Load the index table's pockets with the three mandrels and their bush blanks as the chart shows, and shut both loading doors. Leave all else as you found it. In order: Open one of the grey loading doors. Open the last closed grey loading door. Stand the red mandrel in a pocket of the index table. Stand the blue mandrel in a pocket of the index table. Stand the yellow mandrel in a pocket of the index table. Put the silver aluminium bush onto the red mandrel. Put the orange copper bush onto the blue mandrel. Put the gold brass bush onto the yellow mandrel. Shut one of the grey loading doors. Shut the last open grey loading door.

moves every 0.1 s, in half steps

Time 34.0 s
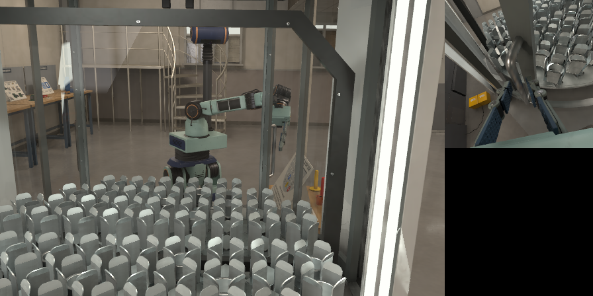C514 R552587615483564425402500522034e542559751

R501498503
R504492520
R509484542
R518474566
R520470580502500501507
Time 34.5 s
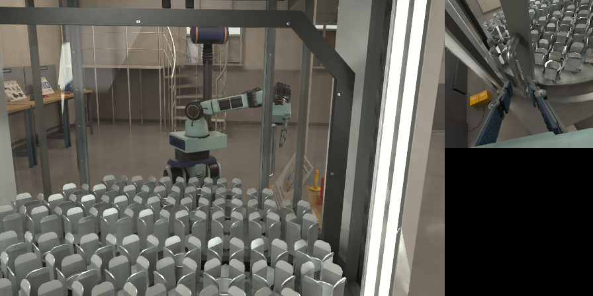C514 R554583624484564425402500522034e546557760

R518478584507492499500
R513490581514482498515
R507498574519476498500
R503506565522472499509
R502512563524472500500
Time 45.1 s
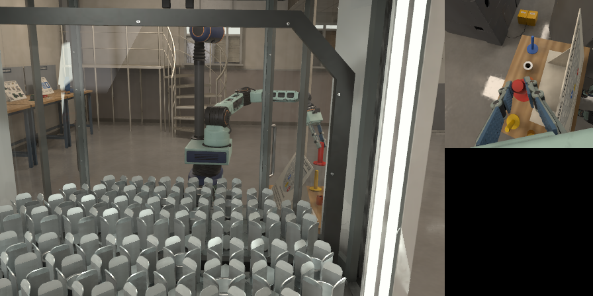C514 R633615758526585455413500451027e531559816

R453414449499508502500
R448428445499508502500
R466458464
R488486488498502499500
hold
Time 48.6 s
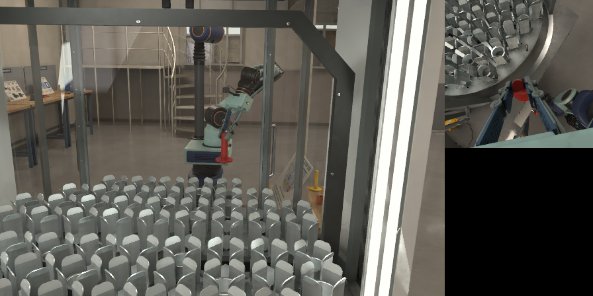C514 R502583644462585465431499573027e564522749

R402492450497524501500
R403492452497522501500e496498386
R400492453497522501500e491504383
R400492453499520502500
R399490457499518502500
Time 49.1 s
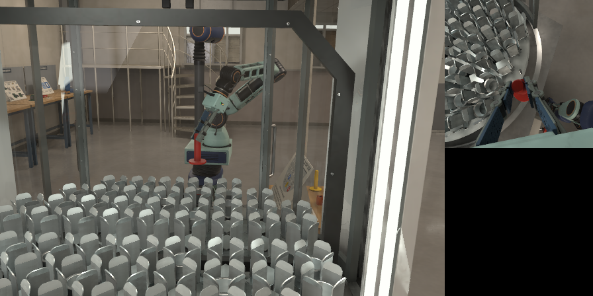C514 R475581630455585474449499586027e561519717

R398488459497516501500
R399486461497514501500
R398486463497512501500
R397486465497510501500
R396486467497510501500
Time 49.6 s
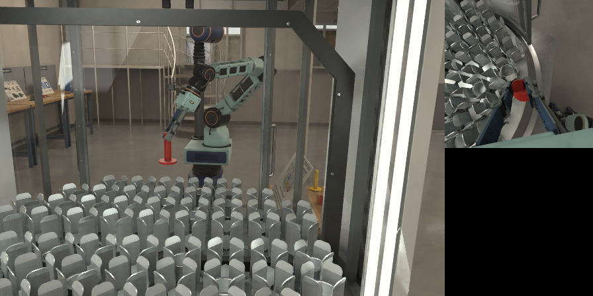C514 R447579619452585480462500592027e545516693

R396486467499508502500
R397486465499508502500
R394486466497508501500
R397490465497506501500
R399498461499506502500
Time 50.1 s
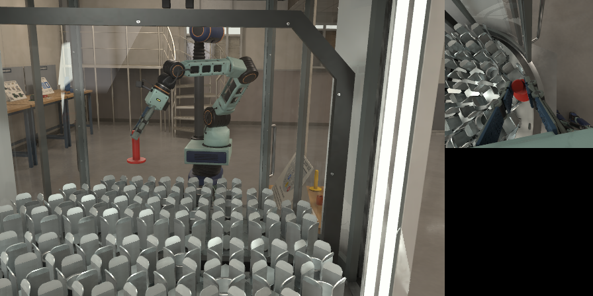C514 R418576610450585485470500595027e523518674

R405510458499506502500
R420520458
R441524466
R465518475
R482512483
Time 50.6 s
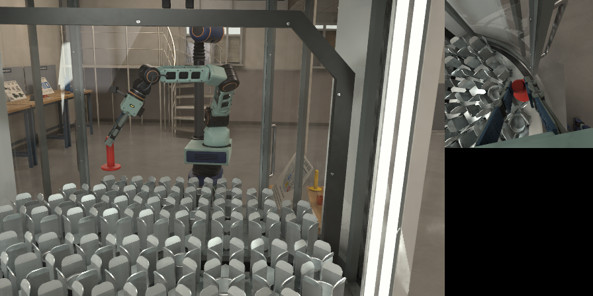C514 R398581601449585486473499596027e505526662

R494506489
hold
hold
hold
hold
R522502486
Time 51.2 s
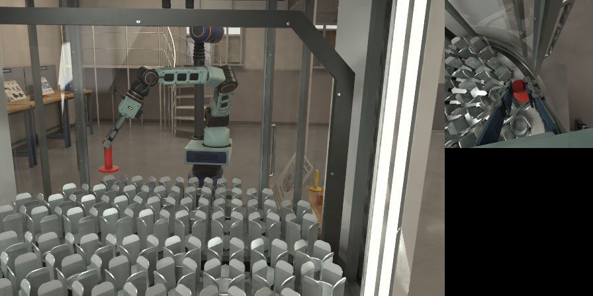C514 R397582600449585486473500596027e504527661

R540508472
R533520478e519508498
R510532493
R499546502
R500556500
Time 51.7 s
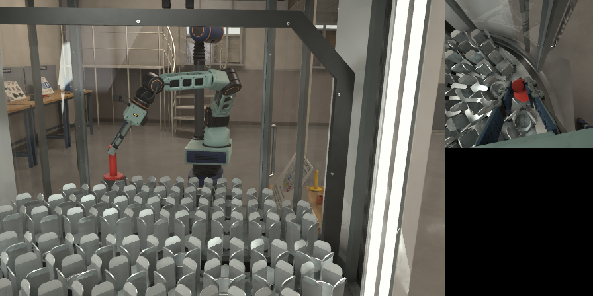C514 R402589596449585486473500596027e508530660

R503556499
R502552501
R501550503
R500548500
R500538500
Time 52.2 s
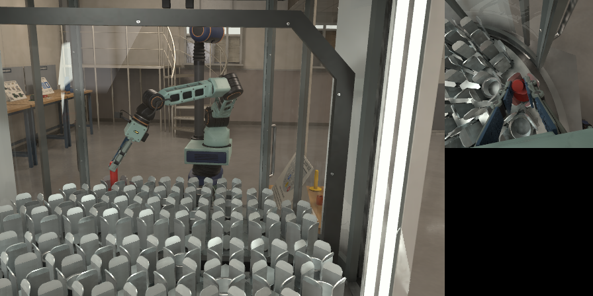C514 R402604596449585486473500596027e509535657

R502524501
R502514501
R500508500
hold
hold
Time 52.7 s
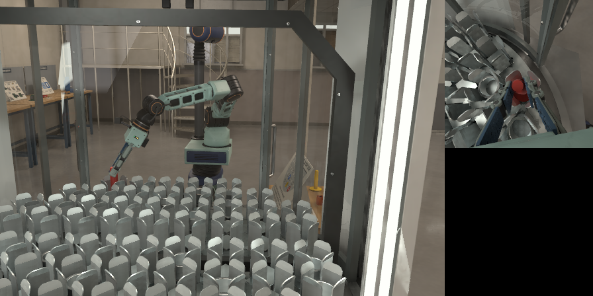C514 R402608596449585485473500596027e509536656

hold
R500504500500500500527
hold
hold
hold
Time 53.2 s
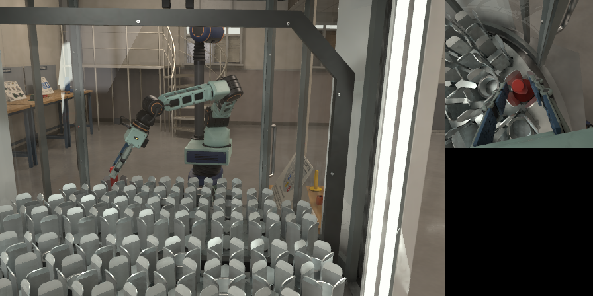C514 R402609596450585485473500596054e509536656

hold
hold
R504488500
R510470502
R521448508
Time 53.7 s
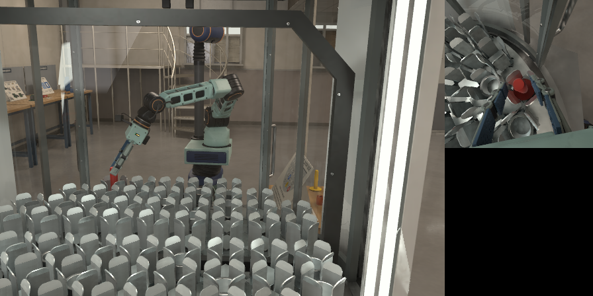C514 R404604596449585485473500596054e510535657

R532430511
R531440510499498502500
R515470505
hold
hold
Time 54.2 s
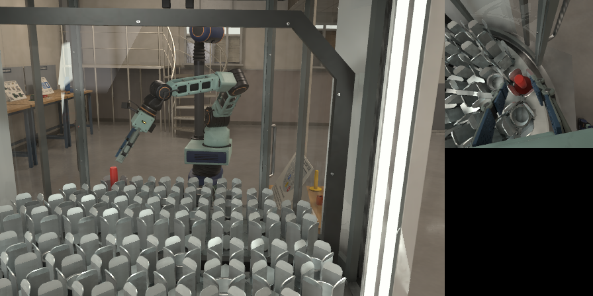C514 R408595598449584484472501596054e515530662

hold
R543490516502494501500
R585482531501486503503e577456558
R607478539497484505500
R605486540499484506497
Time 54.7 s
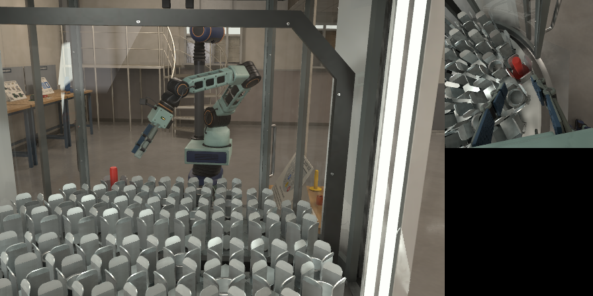C514 R426591605448583478462501593057e528522672

R601490539499482506500
R603490539500482504494
R607490541500484504500
R606490538498484504504
R607494537498484504500e563494600
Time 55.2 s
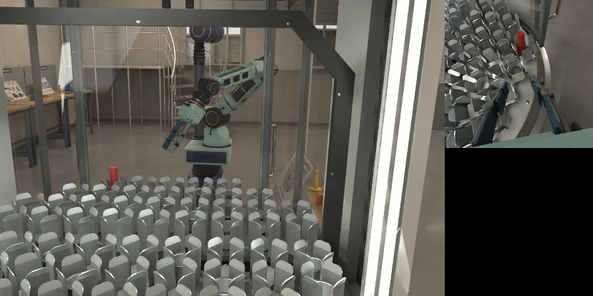C514 R454588616449579468447500585051e549516698

R604496538501484503500e556502597
R605496536501484503500e554512596
R607498535499486502500e551518594
R609500536500486500500e545524596
R606502534502486501500e539528591
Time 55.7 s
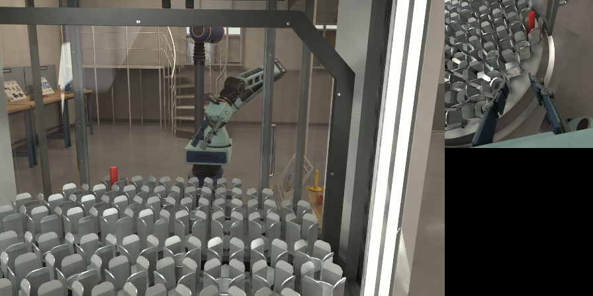C514 R483588627452578460435500576051e563519725

R607504535503484499500e534532593
R610504534501484498500e526534590
R608506533501486498500e520534584
R608508533503486499503e515534582
R610510534503486499503e508534577
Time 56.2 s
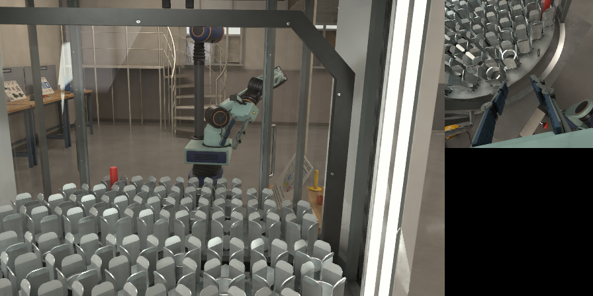C514 R512590637458578454425499566054e569529750

R609510531504486497496e503532570
R609510531504486497500e499530564
R608512533504486497500e496528560
R607514535503486499500e493526557
R608516537501484498500e491526553
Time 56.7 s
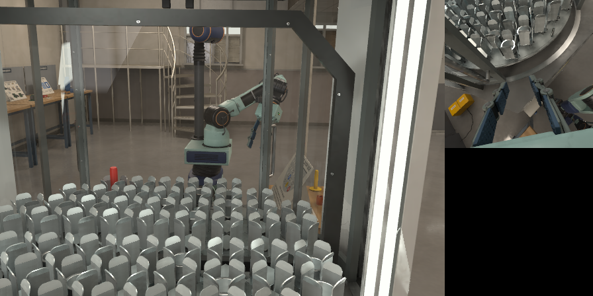C514 R541593647465579450417499556050e569538768

R607518539502484496500
R603520539501482498500
R605522540503480499500
R603524544501480498500
R600526547500480500500
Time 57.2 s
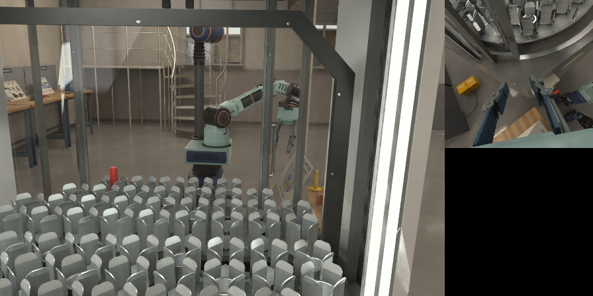C514 R569599658475580445409499541050e565545781

R599528548500480500500
R598530550498478499500
R595534551498476499500
R594536555498476499500
R591538556496474500500
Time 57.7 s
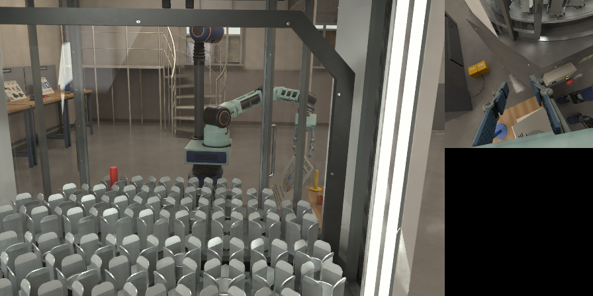C514 R594607673486578439402499521050e561554792

R588538557496474500500
R587540560496474500500
R586542558496474500500
R586546558496474498500
R582552556496474498500
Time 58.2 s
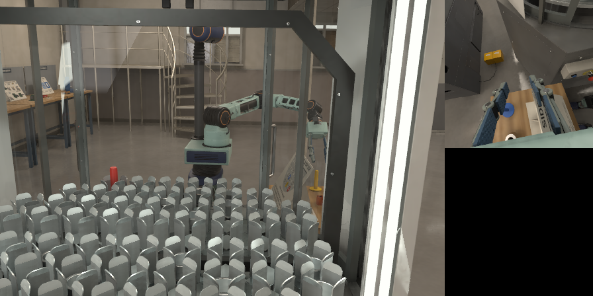C514 R618619689501575434400499497050e557563799

R580560551496476498500
R574570544496480498500
R569578537496484498500
R562588529496486498500
R554592521499490497500
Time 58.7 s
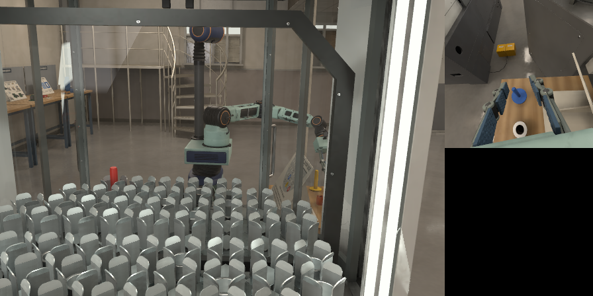C514 R635638699512572432402499482050e557577800

R541584511501494498500
R529570505
R517546501
R508530502
R504514500
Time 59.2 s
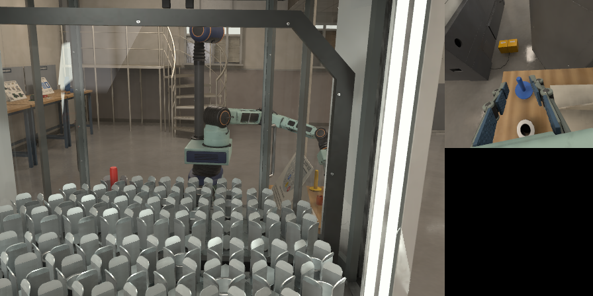C514 R642655701513572432402499480050e560587797

R501504498500498500500
hold
hold
R504524486501500498500
R507546470
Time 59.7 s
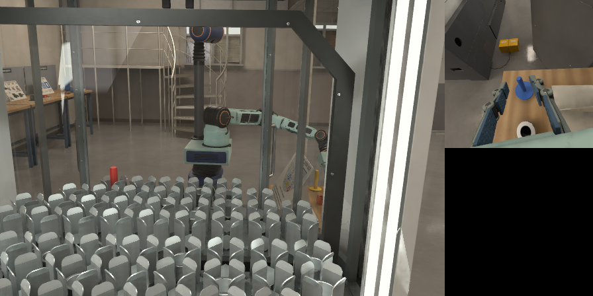C514 R642658699514572432402500479050e561588796

R509556462
R507552466
R505538476
R503524484
R502512492
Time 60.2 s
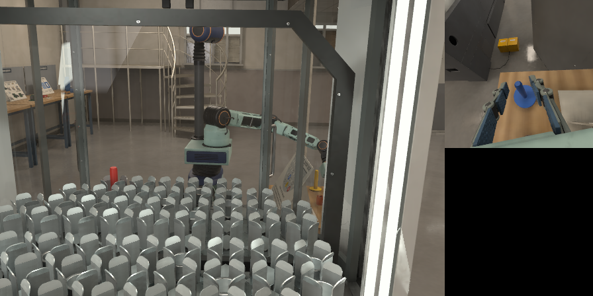C514 R644669692514572432402500479050e565595789

R500506496
R501502498
hold
R500500500500498500460
R500500500500498500460
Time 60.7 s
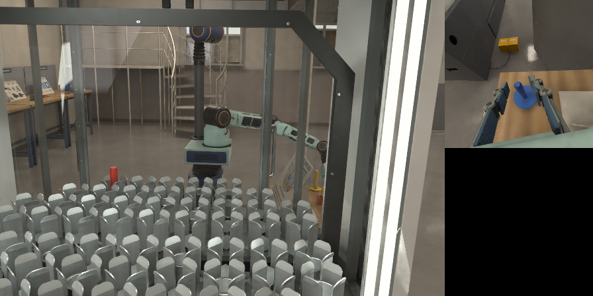C514 R644669692515572433402500478043e565595789

R500500500500500500460
R500500500500500500463
hold
hold
hold
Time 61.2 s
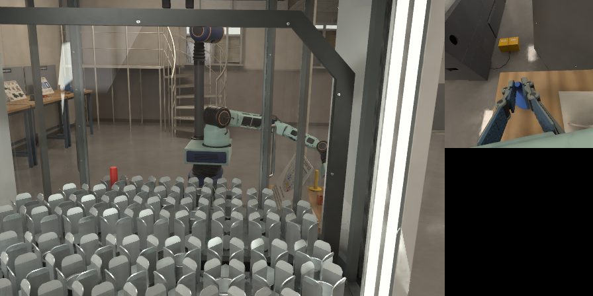C514 R644669692515572433402500478015e565595789

hold
hold
hold
R500484500500502500500
R496464498
R485438489
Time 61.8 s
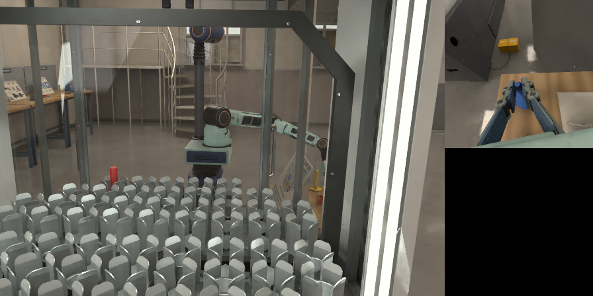C514 R644666691515572433402500479015e565593790

R471418477
R459406470
R455414468497502501500
R471446477
R490482493
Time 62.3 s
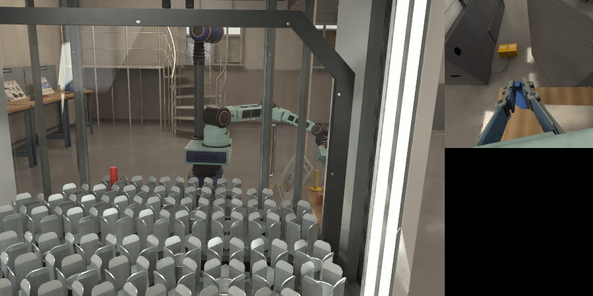C514 R635646685515572432402501479015e564577793

hold
R502500501
R497492496
R475464482
R451434468500502500500
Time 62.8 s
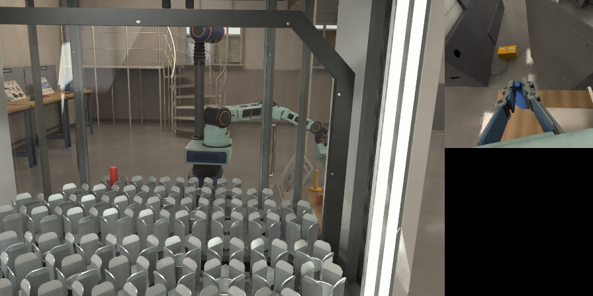C514 R632640682514572432402500480015e564575794

R432424461500506500500
R423428457500508500500
R420438458500512500500
R416442458499514502500
R411448458499514502500
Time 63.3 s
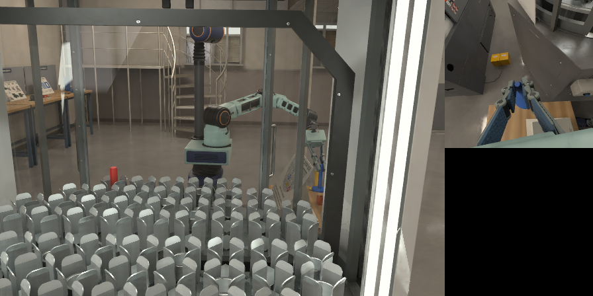C514 R611623671508572431401500488015e561559794

R407452459500516500500
R406456456500516500500
R406456456499516502500
R407458459499516502500
R407458459499518502500
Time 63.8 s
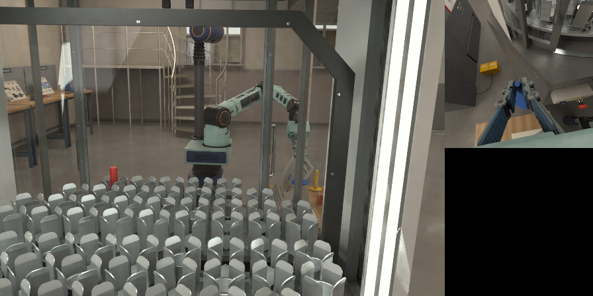C514 R585611659498572431400500503015e560548791

R406458456497518501500
R408460457498516499500
R405460458500516500500
R405460458499516502500
R406462456499516502500
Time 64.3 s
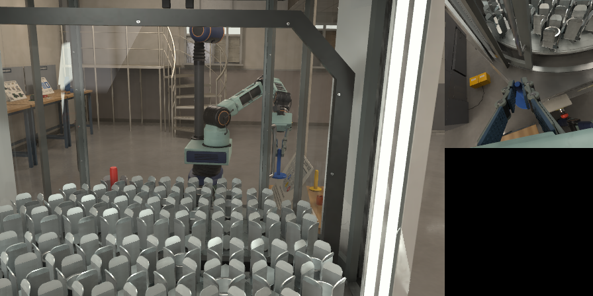C514 R560600647488572432402500517015e561539782

R408462457499516502500
R406462456499518502500
R407464454498516499500
R408464450498516499500
R410464447499516502500
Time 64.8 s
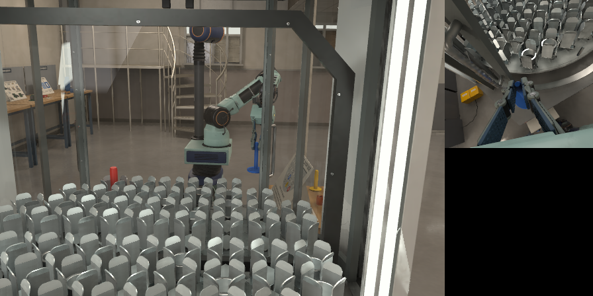C514 R535590633478572435405501532015e564529767

R413466441499514502500e502462419
R415470436499514502500e494458413
R419472429498512499500e490462407
R425474425498510499500e490470403
R434478420497508501500e487476401
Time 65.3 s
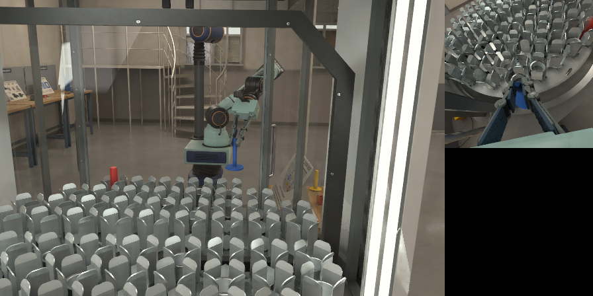C514 R513582614471573438410500543015e563519742

R437482413497508501500e482480397
R444486408497506501500e478486397
R449488406498504499500
R452488405498504499500
R452490405497504501500
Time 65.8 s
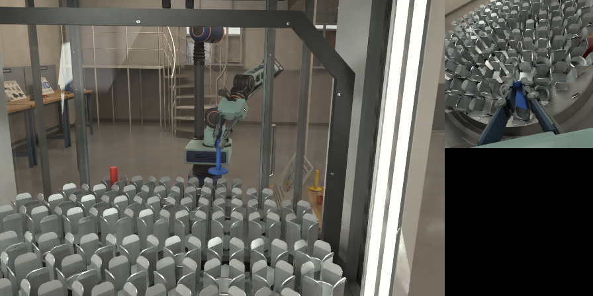C514 R498579588467572440412500548015e558517713

R447498405
R446506413498502499500
R446510431
R454512448
R469512468
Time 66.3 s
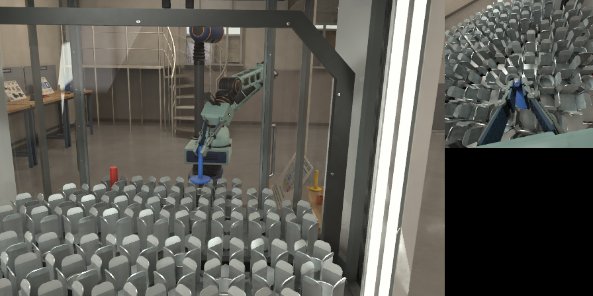C514 R483581569466572440413500550015e548521690

R482510483
R494504493
R501500498
hold
hold
R501522503
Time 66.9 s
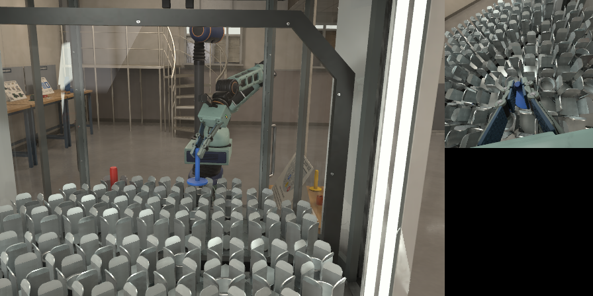C514 R482582567466572439413500549015e546521687

R502542505
R500556504
R501560503
R500558500
R500554500502500501500
